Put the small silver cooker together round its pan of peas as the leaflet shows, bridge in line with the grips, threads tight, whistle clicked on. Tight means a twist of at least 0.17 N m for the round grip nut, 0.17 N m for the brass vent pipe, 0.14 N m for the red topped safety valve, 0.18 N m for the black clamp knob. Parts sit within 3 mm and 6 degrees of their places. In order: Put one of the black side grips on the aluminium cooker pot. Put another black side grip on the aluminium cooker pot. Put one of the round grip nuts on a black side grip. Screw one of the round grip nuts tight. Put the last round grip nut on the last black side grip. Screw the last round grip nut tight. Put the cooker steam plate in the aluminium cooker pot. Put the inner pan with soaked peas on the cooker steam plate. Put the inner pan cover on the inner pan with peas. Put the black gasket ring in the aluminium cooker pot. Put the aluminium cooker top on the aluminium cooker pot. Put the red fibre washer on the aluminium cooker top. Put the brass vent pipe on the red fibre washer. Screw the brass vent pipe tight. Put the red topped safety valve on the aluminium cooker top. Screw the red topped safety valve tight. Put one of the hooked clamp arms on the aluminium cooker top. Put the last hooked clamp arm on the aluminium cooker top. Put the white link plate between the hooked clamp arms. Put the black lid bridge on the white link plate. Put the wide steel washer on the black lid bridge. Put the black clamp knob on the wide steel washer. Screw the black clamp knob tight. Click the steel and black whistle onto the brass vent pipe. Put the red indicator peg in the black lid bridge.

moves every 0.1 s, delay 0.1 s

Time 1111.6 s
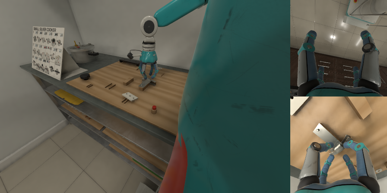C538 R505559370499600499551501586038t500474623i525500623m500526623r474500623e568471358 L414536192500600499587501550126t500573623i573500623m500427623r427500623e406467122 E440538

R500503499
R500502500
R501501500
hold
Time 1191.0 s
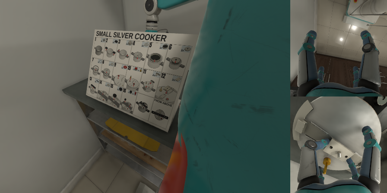C539 R506540396497600499445497417064t500462623i576500622m500539623r415500618e567470357 L412536192500600499587501550126t500573623i573500623m500427623r427500623e404467121 E440538

R501499500
hold
R501499499
R501500500
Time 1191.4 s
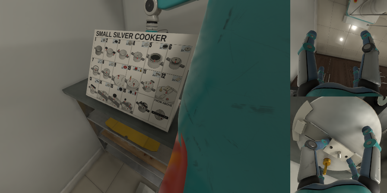C539 R507540396497600498445497417064t500462623i576500622m500539623r415500618e567470357 L412536192500600499587501550126t500573623i573500623m500427623r427500623e404467121 E440538

hold
Rt500509498m500485497
R500499500
hold
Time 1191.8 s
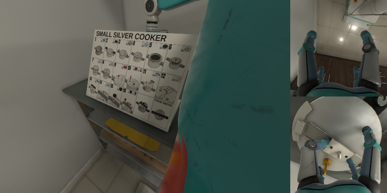C539 R507541397497600499445497417064t500462623i576500622m500539623r415500618e567470357 L412536192500600499587501550126t500573623i573500623m500427623r427500623e404467122 E440538

hold
hold
hold
hold
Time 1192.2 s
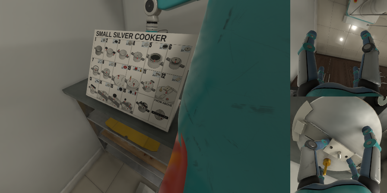C539 R507541397498600499445498417064t500462623i576500622m500539623r415500618e567470357 L412536192500600499587501550126t500573623i573500623m500427623r427500623e404467122 E440538

hold
hold
hold
hold
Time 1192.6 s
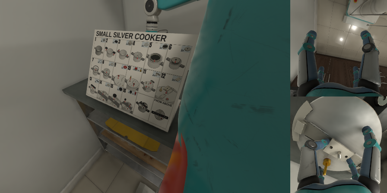C539 R507541397498600499445498417064t500462623i576500622m500539623r415500618e567470357 L412536192500600499587501550126t500573623i573500623m500427623r427500623e404467122 E440538

hold
hold
R500499500501500500500
hold
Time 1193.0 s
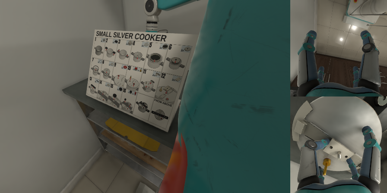C539 R507541397498600499445498417064t500462623i576500622m500539623r415500618e567470357 L412536192500600499587501550126t500573623i573500623m500427623r427500623e404467122 E440538

R501499500501500499500
R501499499501500499500
R500499499501500500500
R500499499501500500500
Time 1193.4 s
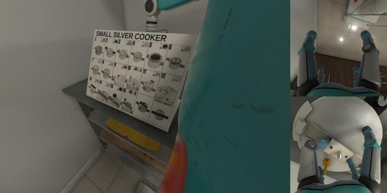C539 R507541397499600500445500417064t500462623i576500622m500539623r415500618e567470357 L412536192500600499587501550126t500573623i573500623m500427623r427500623e404467121 E440538

hold
hold
Rt500507499m500489498
R501498500t500502500m500497500
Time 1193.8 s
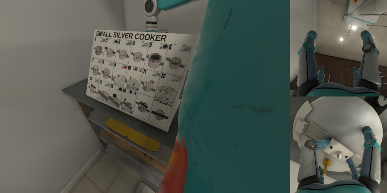C539 R506541396499600501445500417064t500462623i576500622m500539623r415500618e567470357 L412536192500600499587501550126t500573623i573500623m500427623r427500623e404467121 E440538

Rt500499500m500501500
Rt500498500m500502500
Rt500497500m500503500
Rt500496500m500504500
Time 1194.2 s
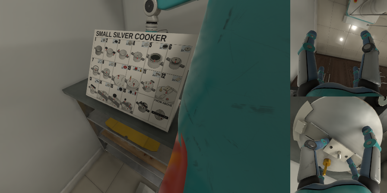C539 R507541396499600501445500417067t500460623i576500622m500541623r415500618e567470357 L412536192500600499587501550126t500573623i573500623m500427623r427500623e404467121 E440538

Rm500504500
hold
hold
hold
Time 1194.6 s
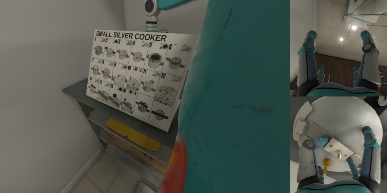C539 R507541396499600501445500417074t500457623i576500622m500544623r415500618e567470357 L412536192500600499587501550126t500573623i573500623m500427623r427500623e404467121 E440538

hold
hold
hold
hold
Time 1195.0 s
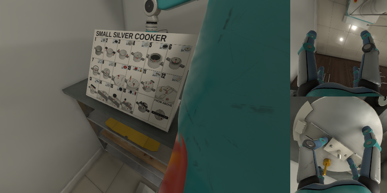C539 R507541396499600501445500417075t500456623i576500622m500545623r415500618e567470357 L412536192500600499587501550126t500573623i573500623m500427623r427500623e404467121 E440538

hold
hold
R500495499
R500492499
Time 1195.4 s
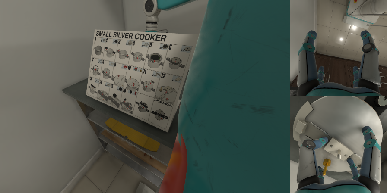C539 R507541396499600501445500417075t500456623i576500622m500545623r415500618e567470357 L412536192500600499587501550126t500573623i573500623m500427623r427500623e404467121 E440538

R500490499500500499500i501500499r499500500
R500488500i510500495r495500496
R501486501i514500492m500499500
R501484500500500499500i513500493r491500493
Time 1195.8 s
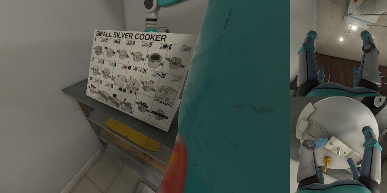C539 R506537396500600501445501417075t500456623i577500621m500545623r415500618e567469357 L412536192500600499587501550126t500573623i573500623m500427623r427500623e404467121 E440538

R501483500i511500493r491500493
R501484501499501499500i508500494r493500494
R504486503499503499500i505500495
R506488504500506500500i503500497r497500497
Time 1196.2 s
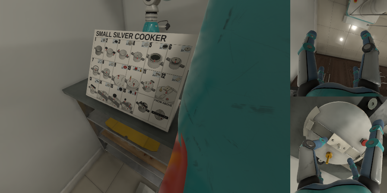C539 R507530397501600500444501417075t500456623i593500611m500544623r409500613e567466357 L412536192500600499587501550126t500573623i573500623m500427623r427500623e404467121 E440538

R508489505500510500500i503500497r498500498
R510491506500512500500r497500497
R511492507500513500500
R513494508500514500500
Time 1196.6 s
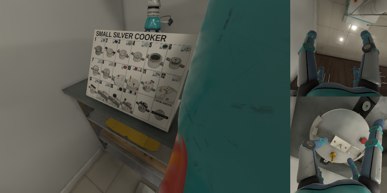C539 R510527399501600500434501425075t500456623i593500611m500544623r410500614e568464357 L412536192500600499587501550126t500573623i573500623m500427623r427500623e404467121 E440538

R513495508500515500500
R513496508500516500500
R514497509500516500500
R514499508500516500500
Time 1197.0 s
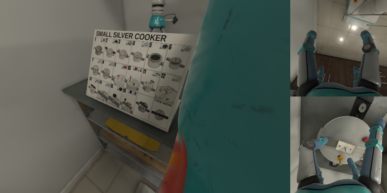C539 R515525403501600500419501442075t500456623i593500611m500544623r410500614e570462356 L412536192500600499587501550126t500573623i573500623m500427623r427500623e404467121 E440538

R513499508501516500500
R512498507500516500500
R511498505500514500500
R509498504500511500500
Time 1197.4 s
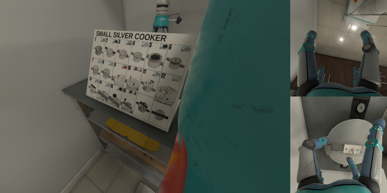C539 R521525406501600500407501463075t500456623i593500611m500544623r410500614e571461355 L412536192500600499587501550126t500573623i573500623m500427623r427500623e404467121 E440538

R507498504500508500500
R505498504500506500500
R503498502
hold
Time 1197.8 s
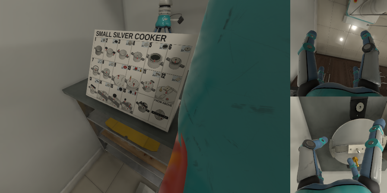C539 R524525408501600500403501476075t500456623i593500611m500544623r410500614e572460355 L412536192500600499587501550126t500573623i573500623m500427623r427500623e404467121 E440538

hold
hold
hold
B498500500
B491500500
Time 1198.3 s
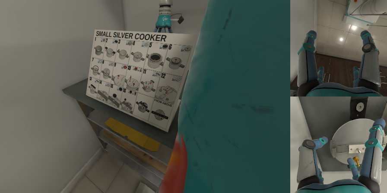C539 R524525408501600500403501476075t500456623i593500611m500544623r410500614e572460355 L412536192500600499587501550126t500573623i573500623m500427623r427500623e404467121 E440538

B480500500
B470500502
B461499505
B453499506
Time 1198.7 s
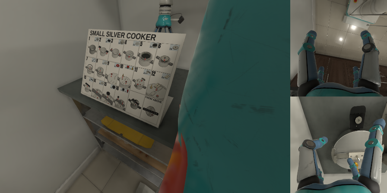C538 R525525409501600500403501476075t500456623i593500611m500544623r410500614e572460357 L415535192500600499586501550126t500573623i573500623m500427623r427500623e406466123 E440538

B446498505
B440498505
B436499503
B433499502
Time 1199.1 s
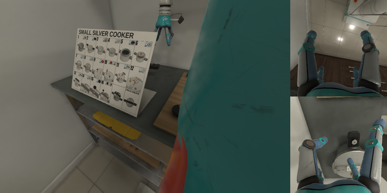C537 R528525409501600499403501476075t500456623i593500611m500544623r410500614e574460357 L418535192500600499586501550126t500573623i573500623m500427623r427500623e408466123 E440538

B432499502
B433498502
B436499501
B440499499
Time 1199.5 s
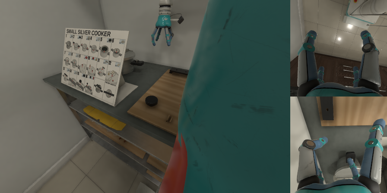C538 R526526407501600500403501476075t500456623i593500611m500544623r410500614e572461356 L416537190500600499586501550126t500573623i573500623m500427623r427500623e406468122 E440538

B446499498
B454499498
B462499498
B472499498
